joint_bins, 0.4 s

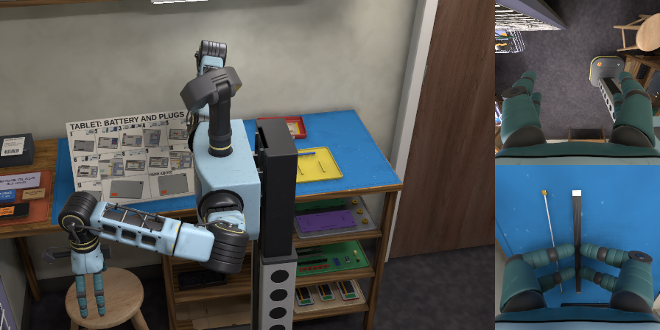R joints 20 127 -101 92 -19 34 8, 37 -667 854, -1 0 -100, -2 100 0, 6, tips 19 -11 109, 19 11 109, -19 10 109, -19 -11 109. L joints -1 120 20 96 123 -103 106, 387 409 1190, 0 0 -100, 0 -100 0, 112, tips 19 66 131, 19 -66 131, -19 -66 131, -19 66 131. Torso joints 690. Base. Camera 207 1409 2227, -13 -80 -59, -99 16 1

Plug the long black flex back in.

129 127 126 128 128 127 127 13 128 128 128 128 128 128 128 128 128 128 128 128 128 128 128 128 128 128 128 255 128 128 128 128 128 128 128 128 128 128 128 128 128 128 128 128
